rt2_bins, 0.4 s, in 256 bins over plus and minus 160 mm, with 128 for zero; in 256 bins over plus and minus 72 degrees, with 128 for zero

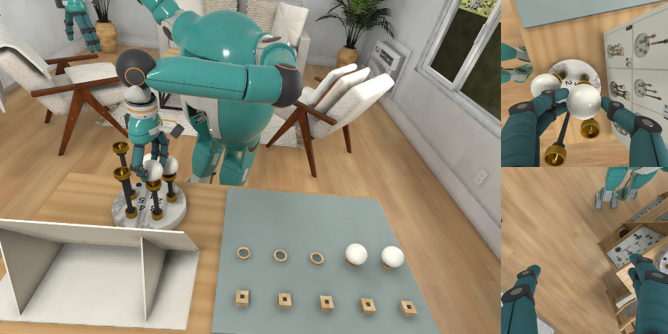R 353 -305 325, 0 0 -100, 0 100 0, 126, tips 0 -75 146, 12 74 147, -12 74 147. L 525 247 202, -1 -1 -100, 91 41 -1, 44, tips 0 31 145, 12 -30 146, -12 -31 146. Base. Camera 833 721 646, -66 -43 -62, -60 79 10

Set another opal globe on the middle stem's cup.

0 128 128 128 128 128 128 0 128 128 128 128 128 128 128 128 128 128 128 125 128 128 118 196 128 127 127 128 128 128 128 128 128 128 128 128
